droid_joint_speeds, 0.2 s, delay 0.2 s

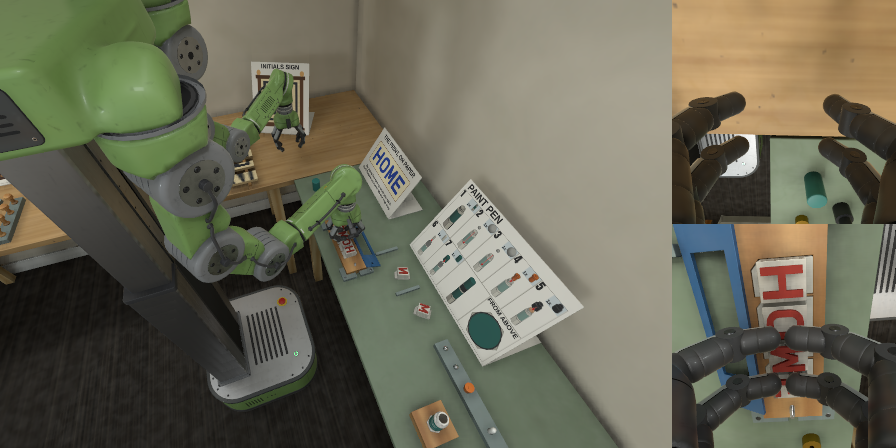R joints -31 -7 29 74 140 118 -5, 412 3 59, 1 1 -100, -100 6 -1, 2, tips 18 -9 131, 18 9 131, -18 8 130, -18 -10 131. L joints 45 -14 44 74 133 130 -93, 350 467 115, 0 0 -100, 100 -1 0, 54, tips 18 35 147, 18 -35 147, -18 -35 146, -18 36 147. Torso joints 785. Base. Camera 177 -598 920, 20 59 -78, 94 -34 -1

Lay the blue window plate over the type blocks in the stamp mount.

[0.08, 0.23, -0.17, -0.07, -0.01, -0.02, 1.19, 0.88, 0.000, -0.020, 0.001, 0.000, 0.017, 0.001, 0.000, 0.019, 0.001, 0.000, -0.014, 0.001, 0.00, 0.00, 0.00, 0.00, 0.00, 0.00, 0.00, 0.57, 0.000, 0.000, 0.000, 0.000, 0.000, 0.000, 0.000, 0.000, 0.000, 0.000, 0.000, 0.000, 0.001, 0.000, 0.000, 0.00]
